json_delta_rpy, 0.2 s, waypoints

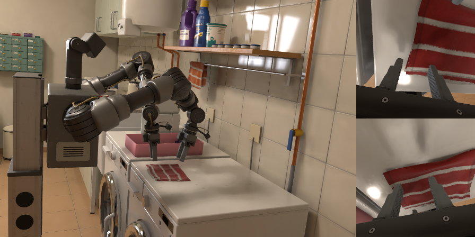R 531 -1 913, -26 1 -96, -10 -99 1, 47. L 422 64 896, 11 -6 -99, -9 -99 5, 46. Base. Camera -46 -1429 1375, 35 92 -18, 94 -34 8

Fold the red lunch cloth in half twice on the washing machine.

{"right": {"position": {"x": -1.4, "y": 25.6, "z": -5.8}, "rotation": {"roll": -0.9, "pitch": -0.3, "yaw": 0.0}}, "left": {"position": {"x": 0.4, "y": 0.0, "z": -3.5}, "rotation": {"roll": -0.1, "pitch": -0.1, "yaw": -0.7}}}
